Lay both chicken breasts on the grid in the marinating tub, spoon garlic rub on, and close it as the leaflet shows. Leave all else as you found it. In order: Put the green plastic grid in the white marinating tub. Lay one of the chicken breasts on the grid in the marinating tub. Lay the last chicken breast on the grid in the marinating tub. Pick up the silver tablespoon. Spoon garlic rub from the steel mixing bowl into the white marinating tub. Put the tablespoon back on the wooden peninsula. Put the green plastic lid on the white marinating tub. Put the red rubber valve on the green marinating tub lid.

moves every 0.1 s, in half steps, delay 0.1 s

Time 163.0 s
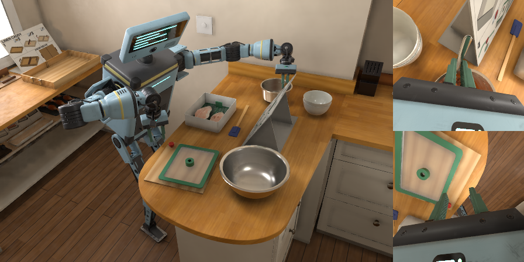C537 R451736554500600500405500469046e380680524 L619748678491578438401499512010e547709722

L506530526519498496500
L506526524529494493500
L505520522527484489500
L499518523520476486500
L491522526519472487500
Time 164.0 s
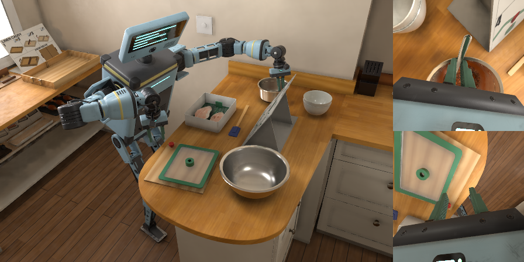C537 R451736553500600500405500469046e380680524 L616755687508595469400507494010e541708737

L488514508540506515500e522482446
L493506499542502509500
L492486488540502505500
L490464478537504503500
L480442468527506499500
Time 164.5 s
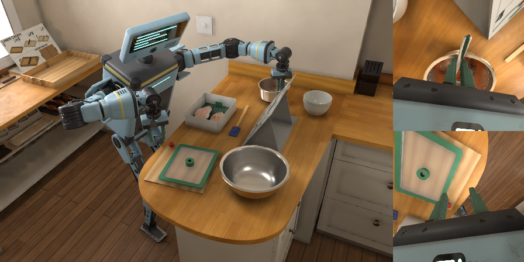C537 R451736554500600500405500469046e380680524 L613754686499600502400499499010e547704724

L463434461517504499500
L438444456509496502500
L421464451503488503500
L410478448500482500500
L406482447500480500500
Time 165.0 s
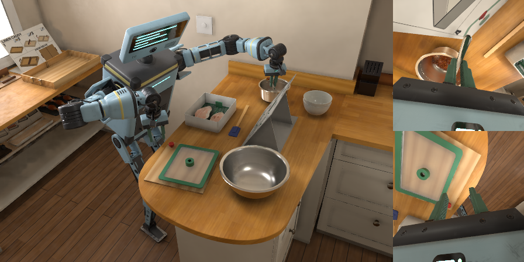C537 R451736554500600500405500469046e380680524 L598741674499599514400500495010e547697721

L403484447499480502500e496486507
L405488446499480502500
L405492446499480502500
L403498444500480503500
L404500443500480503500
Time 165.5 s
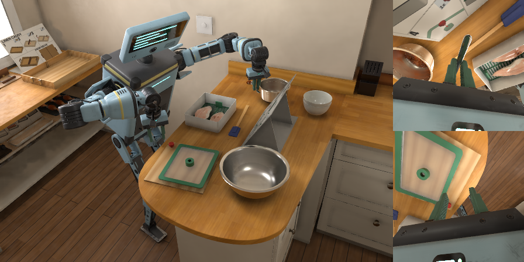C537 R451736554500600500405500469046e380680524 L572737660497599513403500476010e546695723

L404502443499480502500
L403504444499480502500e505486470
L403508444499480502500
L403512444499480502500
L405516446499480502500
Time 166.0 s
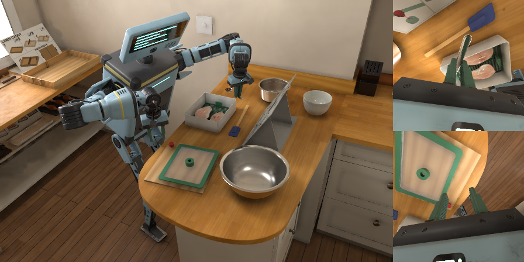C537 R451736554500600500405500469046e380680524 L546738645494599512409500459010e547692716

L405520446500480503500
L407524445499480502500e502488439
L411528451493484502500
L417528456485488506500
L440526472475494508500
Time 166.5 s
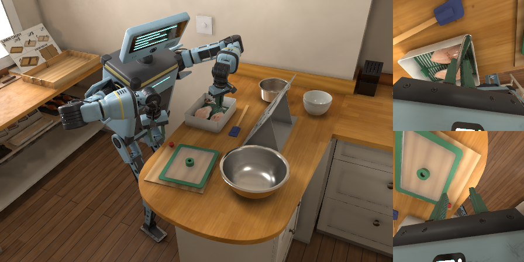C537 R451736553500600500405500469046e380680524 L521745631492599508417497444010e548690701

L468516491467504508500
L486510504464510509500
L492506509464512509500
L492504509465514510500
L494500508468516510500
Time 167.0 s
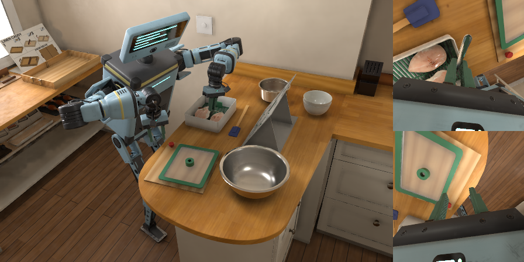C537 R451736554500600500405500469046e380680524 L514748630483596478415475453010e548697712

L492496509470518511500
L492494512471520512500
L492496512471520512500
L492494512471520512500
L492494512470520514500
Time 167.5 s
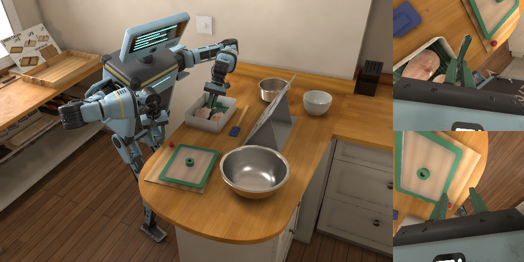C537 R451736554500600500405500469046e380680524 L511747632468584456413455479010e545706730

L492494512470522514500
L493494515473522514500
L494494516476524513500
L499494517477524515500
L499494517477526515500
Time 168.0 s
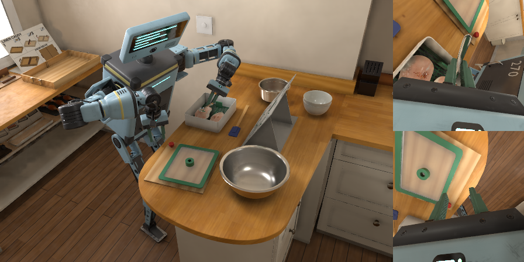C537 R451736554500600500405500469046e380680524 L510745636447566446418443510010e539712742

L500494518479528516500
L500496518479528516500e499508502
L502496520479528516500
L502496520481528516500
L502494520481528516500
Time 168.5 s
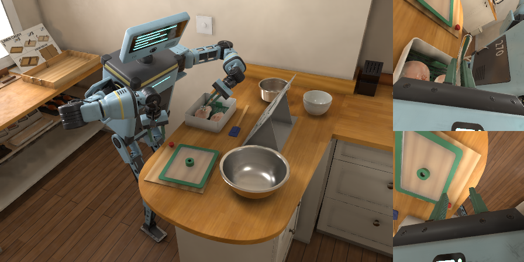C537 R451736554500600500405500469046e380680524 L510744641426545451434437542010e537715744

L502494520480528514500
L501498514485518511500
L500500506
L499500502500502500500
hold
